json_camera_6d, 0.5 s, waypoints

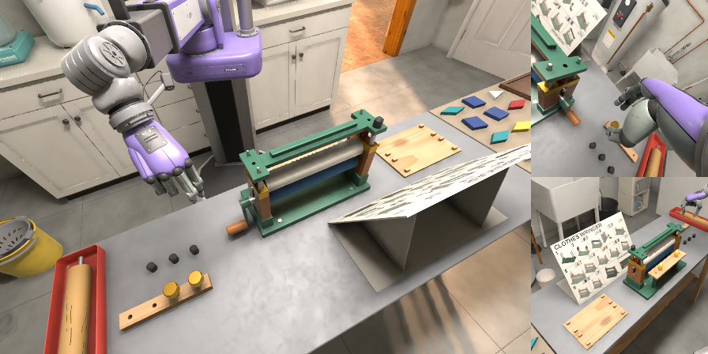R -148 17 455, 8 64 76, 67 53 -52, 42, tips 15 19 122, 24 76 123, 7 76 123, -8 31 78, -18 32 70. Base. Camera 586, -7 -65 -76
{"arm": {"position": [-0.148, 0.017, 0.455], "rotation": [0.737, -0.552, 0.390, 0.671, 0.529, -0.520], "gripper": 0.042, "thumb": [0.015, 0.019, 0.122], "index": [0.024, 0.076, 0.123], "middle": [0.007, 0.076, 0.123], "ring": [-0.008, 0.031, 0.078], "little": [-0.018, 0.032, 0.070]}, "base": [0.000, 0.000, 0.000]}

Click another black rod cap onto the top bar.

{"arm": {"position": [-0.190, 0.147, 0.568], "rotation": [0.764, -0.525, 0.376, 0.641, 0.551, -0.534], "gripper": 0.042, "thumb": [0.015, 0.019, 0.123], "index": [0.024, 0.076, 0.124], "middle": [0.006, 0.075, 0.123], "ring": [-0.009, 0.031, 0.078], "little": [-0.018, 0.032, 0.070]}, "base": [0.000, 0.000, 0.000]}
